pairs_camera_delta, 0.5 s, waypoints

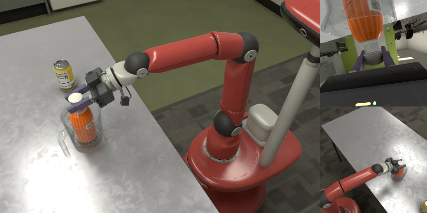R -257 -9 837, -87 49 6, 34 68 -65, 40. Camera 1540, 0 -69 -73

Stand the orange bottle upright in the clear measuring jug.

position x=+1 y=+1 z=+0 rotation rx=+0.1 ry=+0.1 rz=-0.1 grip=+20
